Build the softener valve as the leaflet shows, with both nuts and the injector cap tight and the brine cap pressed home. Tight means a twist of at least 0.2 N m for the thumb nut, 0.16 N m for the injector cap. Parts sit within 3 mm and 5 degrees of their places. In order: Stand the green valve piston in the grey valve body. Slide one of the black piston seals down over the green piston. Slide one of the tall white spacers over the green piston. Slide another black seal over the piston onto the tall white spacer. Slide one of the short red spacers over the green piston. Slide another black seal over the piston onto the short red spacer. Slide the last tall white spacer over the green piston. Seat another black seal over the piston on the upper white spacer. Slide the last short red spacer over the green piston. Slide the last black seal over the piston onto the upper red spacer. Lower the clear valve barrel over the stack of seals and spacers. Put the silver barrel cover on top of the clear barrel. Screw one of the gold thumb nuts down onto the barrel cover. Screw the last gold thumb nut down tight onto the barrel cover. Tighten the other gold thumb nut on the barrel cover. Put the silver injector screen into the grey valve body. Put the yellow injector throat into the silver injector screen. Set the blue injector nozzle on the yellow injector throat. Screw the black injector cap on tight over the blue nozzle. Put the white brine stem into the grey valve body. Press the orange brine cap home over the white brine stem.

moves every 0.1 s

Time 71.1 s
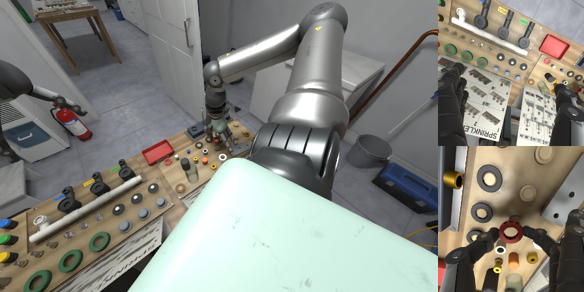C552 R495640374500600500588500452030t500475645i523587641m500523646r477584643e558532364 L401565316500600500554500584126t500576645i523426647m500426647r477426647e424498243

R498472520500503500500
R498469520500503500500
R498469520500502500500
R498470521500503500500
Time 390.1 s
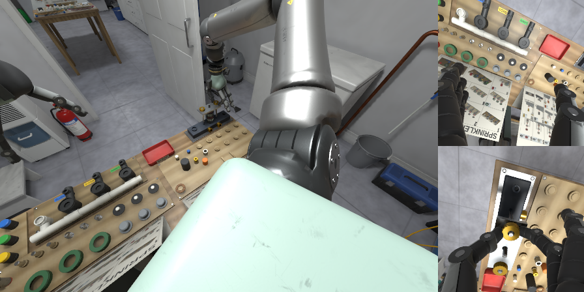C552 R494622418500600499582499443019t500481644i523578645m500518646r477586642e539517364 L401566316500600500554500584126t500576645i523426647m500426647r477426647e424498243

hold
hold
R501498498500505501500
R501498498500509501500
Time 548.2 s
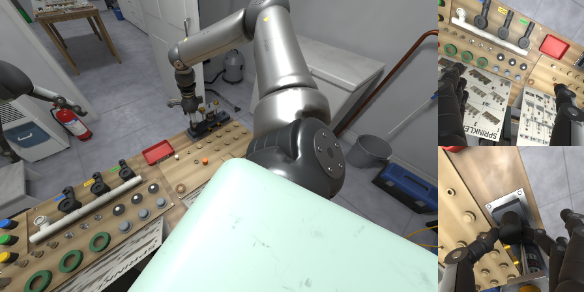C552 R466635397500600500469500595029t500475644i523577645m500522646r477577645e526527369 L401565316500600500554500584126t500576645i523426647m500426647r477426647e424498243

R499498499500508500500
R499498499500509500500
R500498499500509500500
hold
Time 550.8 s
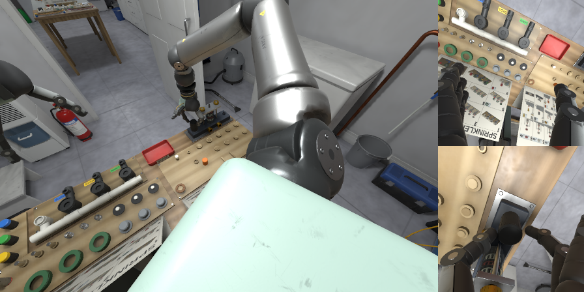C552 R466635396500600500407500537041t500470644i523599632m500529646r477599633e524523368 L401565316500600500554500584126t500576645i523426647m500426647r477426647e424498243

R500499499500485500500r500504496
R501499499500494500500i500503498r500503497
hold
Ri500504496
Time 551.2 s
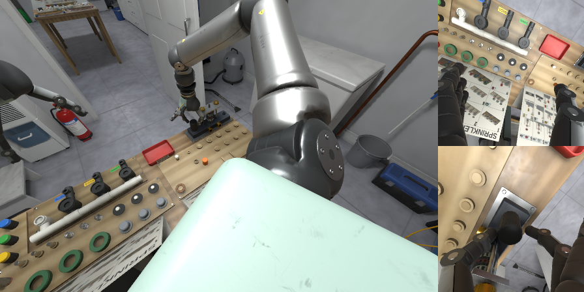C552 R466635397500600500404500529041t500470644i523600631m500529646r477602629e523522368 L401565316500600500554500584126t500576645i523426647m500426647r477426647e424498243

Ri500503498
Rt500503500m500497500
Rt500506500m500494500
Rt500509500m500491500
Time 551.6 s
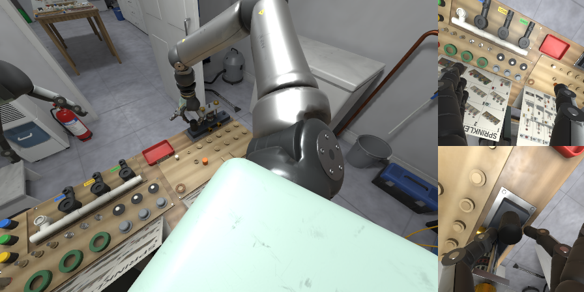C552 R466635397500600500404500529035t500472645i523602630m500525646r477602629e523522368 L401565316500600500554500584126t500576645i523426647m500426647r477426647e424498243

R501498498t500504500i500499500m500494499r500499501
Rt500510497i500498502m500485495r500495504
Rt500517493i500495504m500474488r500494505
Rt500519492i500494505m500471487r500494505
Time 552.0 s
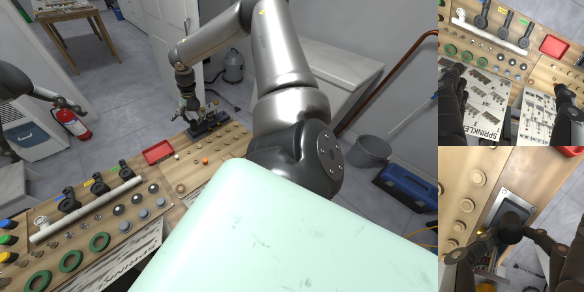C552 R466635396500600500404500529030t500475644i523598634m500522646r477598633e524522367 L401565316500600500554500584126t500576645i523426647m500426647r477426647e424498243

Rt500521492i500493505m500470487r500494505
R500498498501502500500i500494505r500494505
R500498499501507500500i500494504r500493505
R500498499500514500500i500494504r500493504
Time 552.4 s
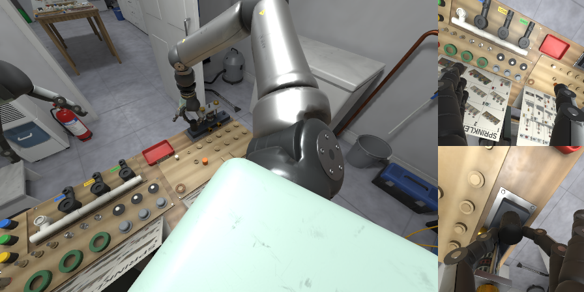C552 R466636397500600500407500536029t500475644i523590639m500522645r477591638e524523368 L401565316500600500554500584126t500576645i523426647m500426647r477426647e424498243

R500498499500520500500r500494504
R500498499500520500500i500496503r500494504
R500498499500516501500i500497502r500493504
R500498499500510501500i500499501r500496502
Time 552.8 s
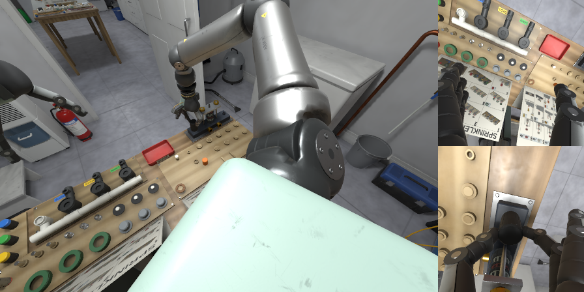C552 R466636397499600500419500559029t500475644i523586642m500522645r477583643e525524368 L401565316500600500554500584126t500576645i523426647m500426647r477426647e424498243

R500498499500505500500i500502499
Ri500502499r500499500
Ri500502499r500498501
hold
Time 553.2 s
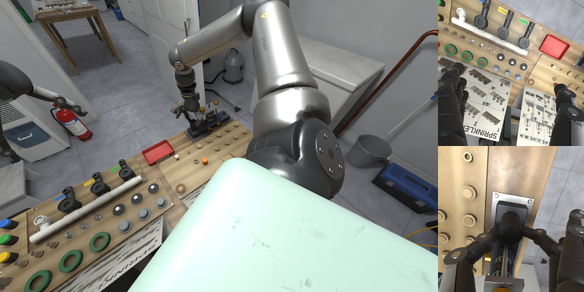C552 R466636397500600500421500561029t500475644i523588641m500522645r477581644e525525368 L401565316500600500554500584126t500576645i523426647m500426647r477426647e424498243

R500498498501502500500r500497501
R500498499500507500500
R500498499500514500500
R500498499500520500500
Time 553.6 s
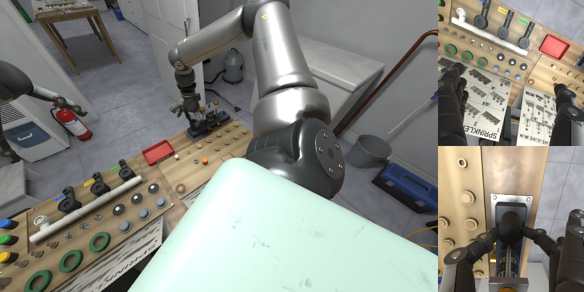C552 R466636397500600500431500573029t500475644i523587641m500522645r477579645e525525369 L401565316500600500554500584126t500576645i523426647m500426647r477426647e424498243

R500498499500520500500
R500498499500516500500
R500498499501511500500
hold
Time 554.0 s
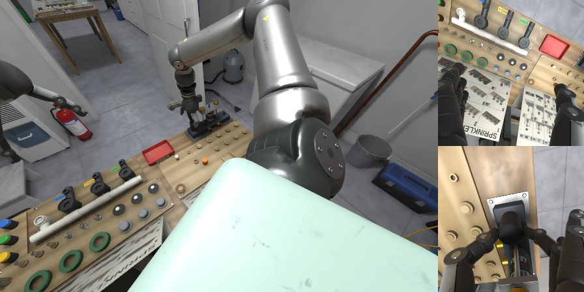C552 R466636397500600500448500585029t500475644i523587641m500522645r477579645e526526369 L401565316500600500554500584126t500576645i523426647m500426647r477426647e424498243

hold
R500498499500505500500
R500498499500511500500
R500498499500517500500
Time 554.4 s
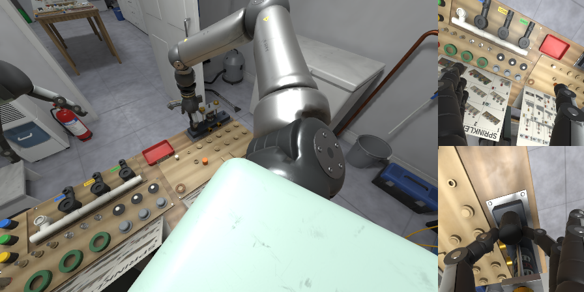C552 R466636397500600500458500591029t500475644i523587641m500522645r477579645e526527369 L401565316500600500554500584126t500576645i523426647m500426647r477426647e424498243

R500497499500520500500
R500497498500519500500
R500498498500514500500
R500498498500507500500
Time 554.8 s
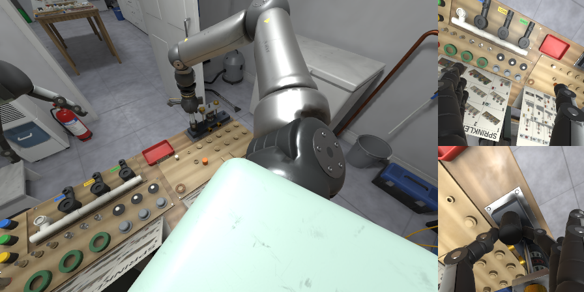C552 R466636396500600500481500598029t500475644i523587641m500522645r477579645e527528369 L401565316500600500554500584126t500576645i523426647m500426647r477426647e424498243

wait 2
Rt500511497m500484495
Rt500499500i500501500m500499500
Rm500501500
R500498499t500499500
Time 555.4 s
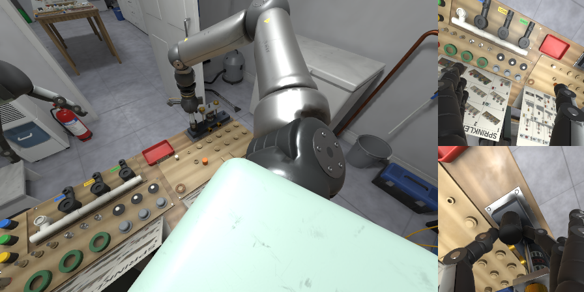C552 R466635396500600500482500598032t500473644i523587641m500524646r477579645e527528369 L401565316500600500554500584126t500576645i523426647m500426647r477426647e424498243

hold
Rt500499500i500499501m500500499
Rt500498500i500500501m500502500
Rt500497500i500499501m500503500
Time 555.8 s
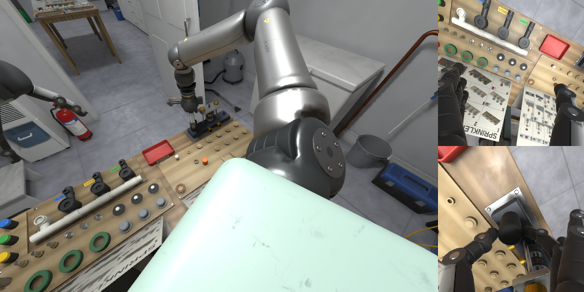C552 R466635397500600500482500598035t500472644i523588641m500525646r477579645e527528369 L401565316500600500554500584126t500576645i523426647m500426647r477426647e424498243

Rm500502500
Rt500499500i500504497m500502500r500507497
R501499498500496500500i500506496m500502500r500513493
R501499498500489500500i500512491r500514492
R500498498500480500500t500499501m500502501r500513491
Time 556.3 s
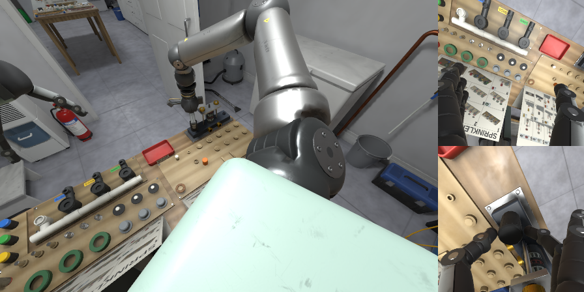C552 R466635397500600500474500597039t500470644i523591638m500528646r477589640e527528369 L401565316500600500554500584126t500576645i523426647m500426647r477426647e424498243

R499498498500471501500i500506495r500513491
R500499498500466500500t500499500i500504496r500510492
R501499498501464500500i500504497
R501498499501464500500i500504497
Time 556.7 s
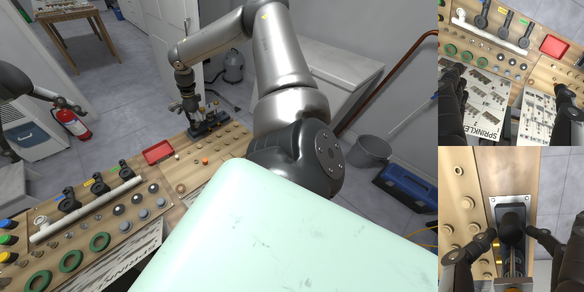C552 R466635396500600500432500573042t500469645i523596635m500529647r477601630e525525368 L401565316500600500554500584126t500576645i523426647m500426647r477426647e424498243

R501499499500464500500r500502499
R501499498500468500500i500504497
R501499498500475500500i500504496
R501499498500485500500
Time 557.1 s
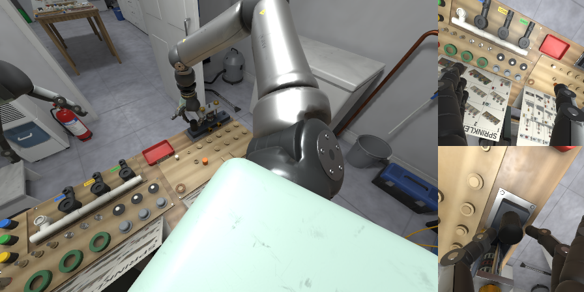C552 R466635396500600500407500538042t500469645i523600632m500529647r477603629e524522367 L401565316500600500554500584126t500576645i523426647m500426647r477426647e424498243

R500498499500494500500i500504497
hold
R501499499
Ri500501499
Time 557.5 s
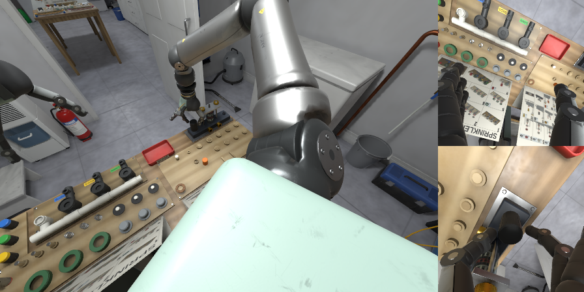C552 R466635396500600500404500529042t500469645i523602630m500529647r477603629e524522367 L401565316500600500554500584126t500576645i523426647m500426647r477426647e424498243

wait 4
Rt500503500m500496500
R500499499t500506500m500495500
Rt500510500m500495500
Rt500504500m500495500
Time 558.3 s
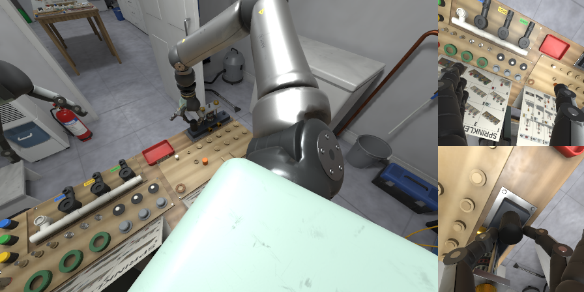C552 R466636397500600500404500529034t500473645i523602629m500525647r477603629e523522367 L401565316500600500554500584126t500576645i523426647m500426647r477426647e424498243

Rt500499500m500495500
R500499499t500504499m500493498
Rt500513496i500496504m500482493r500496503
Rt500521493i500494505m500472488r500494505
Rt500523491i500494505m500470486r500494505
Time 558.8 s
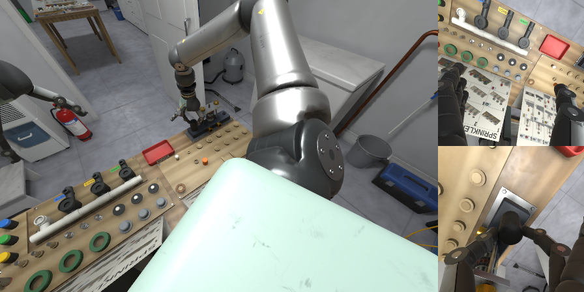C552 R466636397500600500404500529030t500474645i523600632m500522646r477600632e523522367 L401565316500600500554500584126t500576645i523426647m500426647r477426647e424498243

Ri500494505r500494505
R500498498500502500500i500494505m500470487r500494505
R500498499500507500500i500493505r500493505
R500498499500513500500r500493505
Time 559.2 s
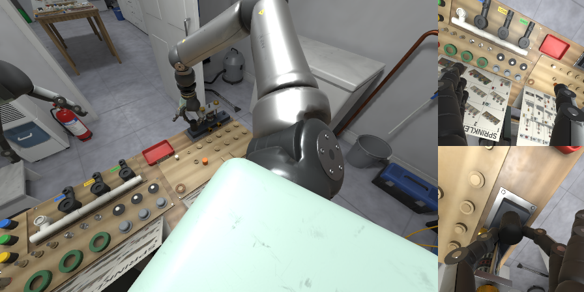C552 R466636397500600500407500536029t500475644i523591638m500522646r477592638e523522367 L401565316500600500554500584126t500576645i523426647m500426647r477426647e424498243

R500498498501520500500
R500498498501521500500i500496503r500494503
R500498499500516500500i500495503r500496502
R500498499500510500500
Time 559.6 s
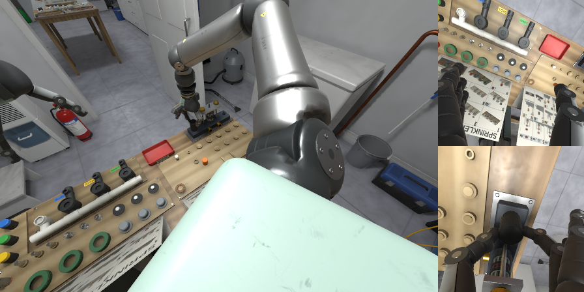C552 R466636397500600500420500559029t500475644i523586642m500522646r477585642e525524368 L401565316500600500554500584126t500576645i523426647m500426647r477426647e424498243

Ri500499500r500495502
R500498499500501500500i500499500
Ri500498501r500495502
Ri500496502r500496502
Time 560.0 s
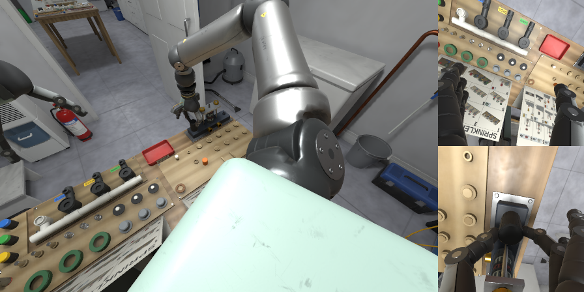C552 R466636397500600500421500561029t500475644i523584642m500522646r477580644e525524368 L401565316500600500554500584126t500576645i523426647m500426647r477426647e424498243

R500498499500503500500
R500498499500508500500
R500498499500514500500i500497501
R500498499500519500500
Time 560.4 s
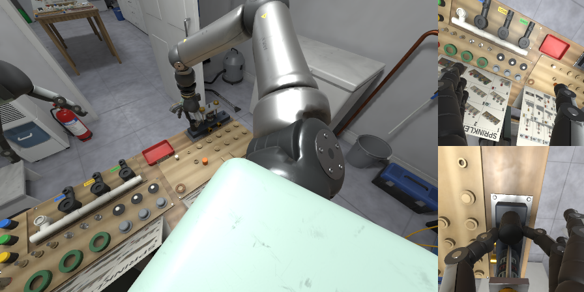C552 R466636397500600500431500572029t500475644i523580644m500522646r477578645e525525368 L401565316500600500554500584126t500576645i523426647m500426647r477426647e424498243

R500498499500520500500
R500498499500517500500i500498501
R500498500500511500500
hold
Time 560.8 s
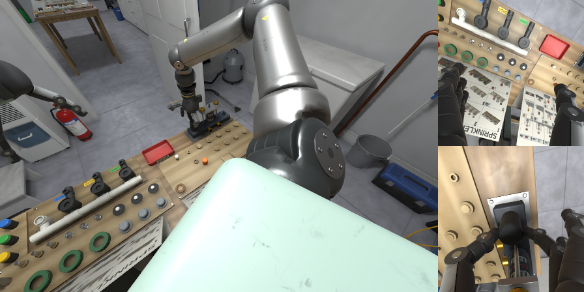C552 R466636397500600500448500585029t500475644i523578645m500522646r477578645e526526369 L401565316500600500554500584126t500576645i523426647m500426647r477426647e424498243

hold
R500498499501505500500
R500498499501511500500
R500498499500517500500
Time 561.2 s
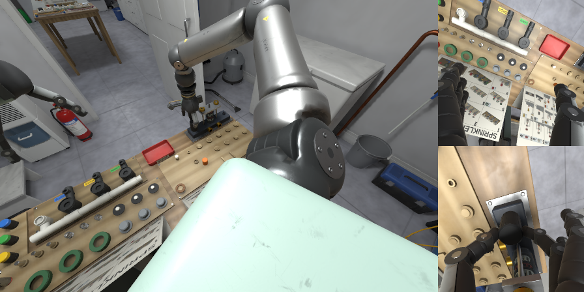C552 R466636397500600500458500591029t500475644i523578645m500522646r477578645e526527369 L401565316500600500554500584126t500576645i523426647m500426647r477426647e424498243

R500498500500521500500
R500498499500518500500
R500498499500513500500
R500498499500507500500
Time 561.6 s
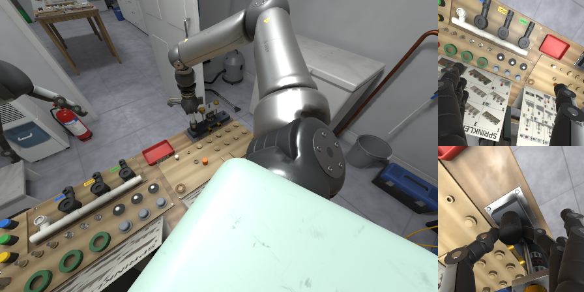C552 R466636397500600500480500598029t500475644i523578645m500522646r477578645e527528369 L401565316500600500554500584126t500576645i523426647m500426647r477426647e424498243

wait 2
Rt500517495m500477491
Rt500506499m500492498
Rt500499500m500500501
Rm500501500
R500499499t500500499
Rt500500499m500501499
Rt500498499m500503499
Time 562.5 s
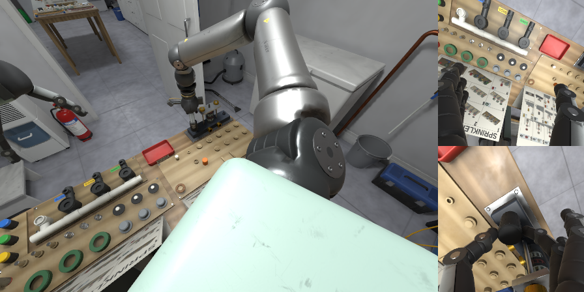C552 R466636397500600500482500598034t500472645i523578645m500524646r477578645e527528369 L401565316500600500554500584126t500576645i523426647m500426647r477426647e424498243

Rt500497500m500504500
Rt500497500m500503500
Rt500498500i500502499r500502499
Rt500499500i500513493m500502500r500513493
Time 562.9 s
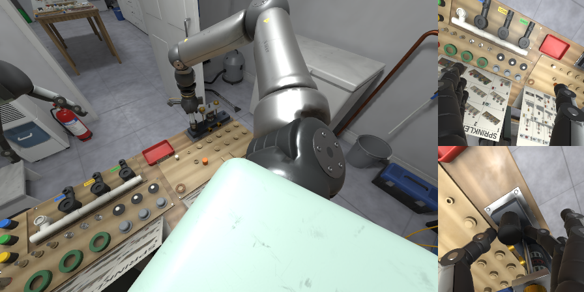C552 R466636397500600500481500598040t500470644i523578645m500527646r477579645e527528369 L401565316500600500554500584126t500576645i523426647m500426647r477426647e424498243

R501498498500493500500i500516491r500514492
R500498498500484500500i500516490r500514492
R500499498500475500500i500513491r500513491
R501499498500468500500i500510492r500511492
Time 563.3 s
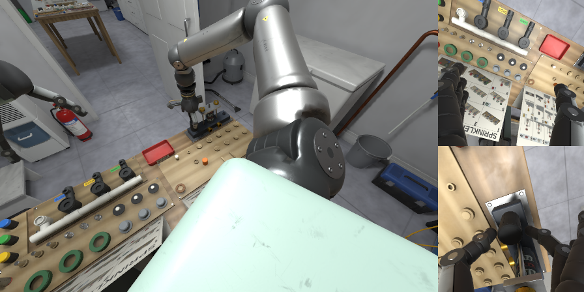C552 R466636397500600500454500589041t500469644i523597634m500528646r477596635e526527369 L401565316500600500554500584126t500576645i523426647m500426647r477426647e424498243

R500499498500464500500r500508493e496497499
R501499499500464500500i500503497r500505496
R501499499500464500500i500504496
R500498498501465501500i500504496
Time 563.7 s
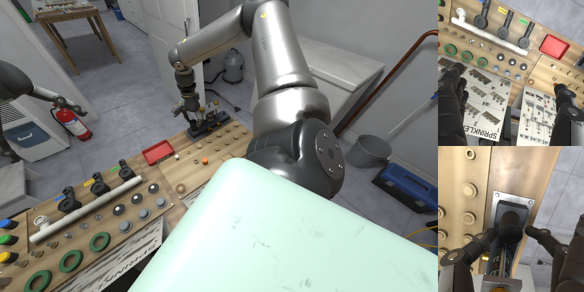C552 R466636397500600500418500557041t500469644i523599633m500528646r477603629e525525368 L401565316500600500554500584126t500576645i523426647m500426647r477426647e424498243

R500498498500472500500
R500498499500480500500
R501499499500489500500
hold
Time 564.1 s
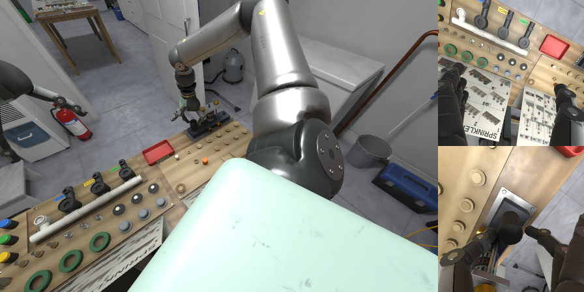C552 R466636397500600500404500529041t500469644i523598633m500528646r477603629e524523368 L401565316500600500554500584126t500576645i523426647m500426647r477426647e424498243

Ri500504496
hold
Rt500501501m500499501
Rt500504501m500496501
Rt500508500m500492500
Rt500505500m500495500
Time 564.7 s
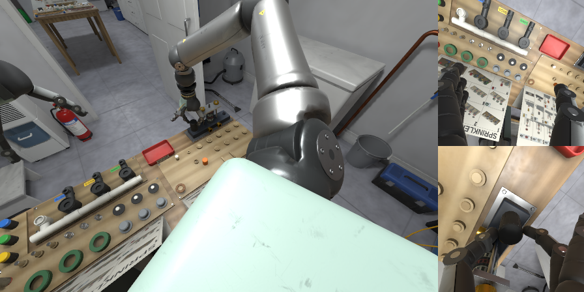C552 R466636397500600500404500529036t500472645i523598633m500526647r477603629e524523368 L401565316500600500554500584126t500576645i523426647m500426647r477426647e424498243

Rt500502500m500494500
Rt500504499i500504496m500493498
Rt500512496i500502498m500481493r500497502
Rt500520493i500499501m500471487r500494505
Rt500522492i500496503m500469486r500493505
R501498498t500522492i500495504m500469486r500494505
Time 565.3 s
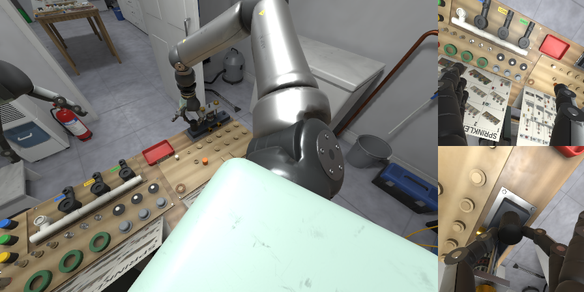C552 R466636397500600500404500529029t500475645i523595636m500522646r477597634e524523368 L401565316500600500554500584126t500576645i523426647m500426647r477426647e424498243

Ri500495504r500494505
R500498498500505500500i500494504r500493505
R500498498500511500500i500496502
R500498498500517500500i500498502r500494504
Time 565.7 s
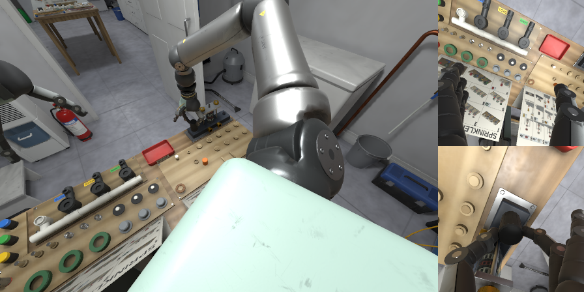C552 R466636396500600500408500539029t500475645i523588640m500522646r477589639e524523368 L401565316500600500554500584126t500576645i523426647m500426647r477426647e424498243

R500498498500521500500i500496502r500494504
R500498499500519500500i500494503r500494504
R500498499501513500500i500495503r500496502
R500498498501507500500i500495503r500499500
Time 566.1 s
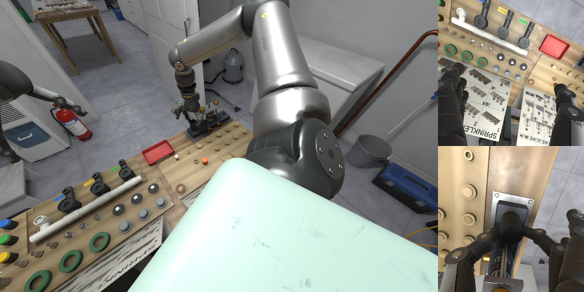C552 R466636397500600500420500560029t500475645i523584642m500522646r477584643e525525368 L401565316500600500554500584126t500576645i523426647m500426647r477426647e424498243

Ri500495502
Ri500497501r500498501
hold
R500498499500501500500i500498501r500496502
R500498499500505500500
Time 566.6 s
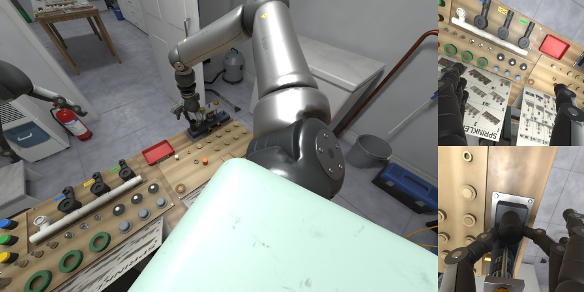C552 R466636396500600500421500561029t500475645i523580644m500522646r477582643e525525368 L401565316500600500554500584126t500576645i523426647m500426647r477426647e424498243

R500498498500510500500
R500498498500517500500
R500498499500521500500r500498501
R500498499500519500500
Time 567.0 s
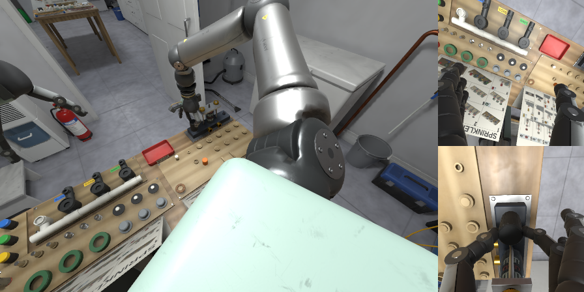C552 R466636396500600500434500575029t500475645i523578645m500522646r477580644e526526369 L401565316500600500554500584126t500576645i523426647m500426647r477426647e424498243

R500498498500514500500
hold
R500498499500502500500
hold
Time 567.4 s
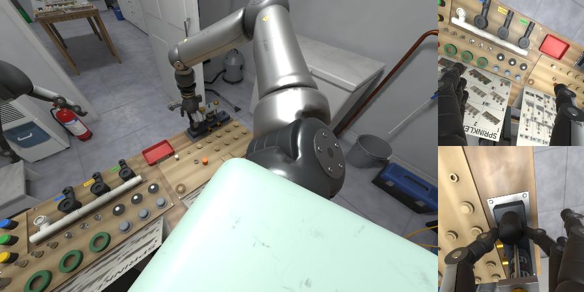C552 R466636397500600500448500585029t500475645i523578645m500522646r477579645e526527369 L401565316500600500554500584126t500576645i523426647m500426647r477426647e424498243

hold
R500498499501505500500
R500498499501511500500
R500498499500517500500
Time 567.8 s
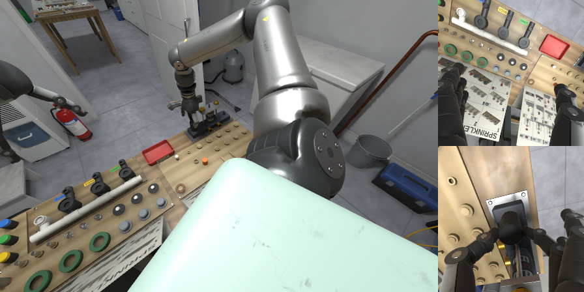C552 R466636397500600500452500588029t500475645i523578645m500522646r477579645e526527369 L401565316500600500554500584126t500576645i523426647m500426647r477426647e424498243

R500498499500521500500
R500498499500519500500
R500498499500514500500
R500498499500508501500
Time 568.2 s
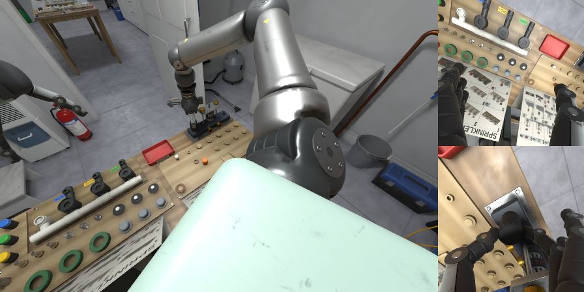C552 R466636397500600500478500597029t500475645i523578645m500522646r477579645e527528369 L401565316500600500554500584126t500576645i523426647m500426647r477426647e424498243

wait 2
Rt500516495m500476491
Rt500506499m500492498
Rt500499500m500500501
Rm500501500
Rt500500499
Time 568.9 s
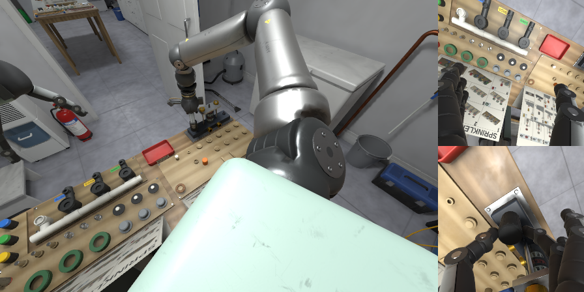C552 R466636397499600500482500598032t500473645i523578645m500523647r477579645e527529370 L401565316500600500554500584126t500576645i523426647m500426647r477426647e424498243

Rt500500499m500501499
Rt500498499m500503499
Rt500496500m500504500
hold
Rt500498500i500505498m500503500r500504498
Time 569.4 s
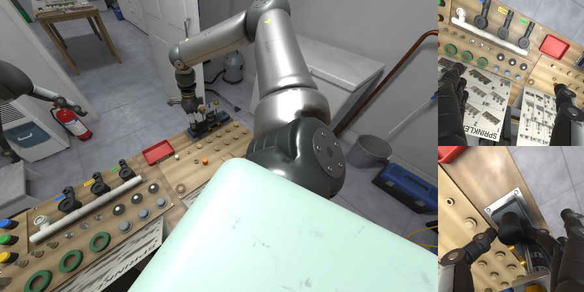C552 R466636397499600500482500598040t500469645i523578645m500527646r477579645e527529370 L401565316500600500554500584126t500576645i523426647m500426647r477426647e424498243

R501498498500499499500i500514492m500502500r500513492
R500498498500492499500i500517490r500517489
R500499498501484500500i500517489r500518488
R500499498501475501500i500512491r500513491
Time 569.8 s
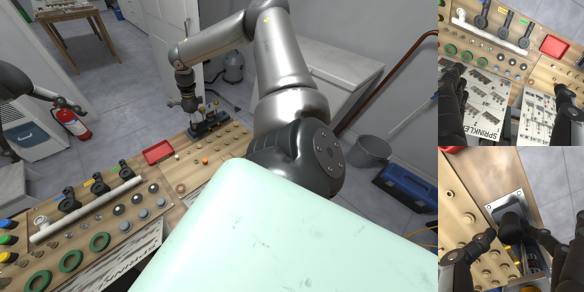C552 R466636397500600500466500594041t500469645i523596635m500528646r477596634e527528369 L401565316500600500554500584126t500576645i523426647m500426647r477426647e424498243

R501498498500468500500i500508493
R501498499500464500500r500504497
R500499499500464500500i500502498
R501499498500464500500i500505496r500501499
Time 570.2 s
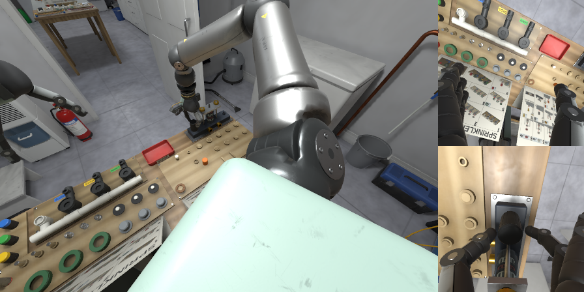C552 R466636397500600500422500563042t500469645i523597634m500528646r477602630e525525368 L401565316500600500554500584126t500576645i523426647m500426647r477426647e424498243

R501499498500466500500
R501499498500472500500
R501499498500479500500r500502498
R500499499500489500500r500502498
